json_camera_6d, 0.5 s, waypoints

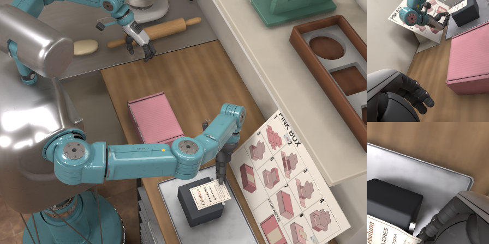R 121 194 1520, -9 92 -37, -3 37 93, 0, tips 15 38 125, 21 47 125, 5 50 126. L -159 -243 1681, -6 56 83, -88 -41 22, 46, tips 15 -17 125, 21 -77 126, 4 -77 126. Base. Camera 2353, 6 -55 -83
{"right": {"position": [0.121, 0.194, 1.520], "rotation": [-0.995, -0.096, 0.002, -0.034, 0.372, 0.928], "gripper": 0.000, "thumb": [0.015, 0.038, 0.125], "index": [0.021, 0.047, 0.125], "middle": [0.005, 0.050, 0.126]}, "left": {"position": [-0.159, -0.243, 1.681], "rotation": [-0.464, 0.721, -0.515, -0.884, -0.414, 0.218], "gripper": 0.046, "thumb": [0.015, -0.017, 0.125], "index": [0.021, -0.077, 0.126], "middle": [0.004, -0.077, 0.126]}, "base": [0.000, 0.000, 0.000]}

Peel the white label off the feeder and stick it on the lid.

{"right": {"position": [0.126, 0.192, 1.521], "rotation": [-0.995, -0.096, 0.001, -0.034, 0.372, 0.928], "gripper": 0.000, "thumb": [0.017, 0.055, 0.119], "index": [0.020, 0.039, 0.121], "middle": [0.005, 0.045, 0.123]}, "left": {"position": [-0.159, -0.243, 1.681], "rotation": [-0.464, 0.721, -0.515, -0.884, -0.414, 0.217], "gripper": 0.046, "thumb": [0.015, -0.017, 0.125], "index": [0.021, -0.077, 0.126], "middle": [0.004, -0.077, 0.126]}, "base": [0.000, 0.000, 0.000]}
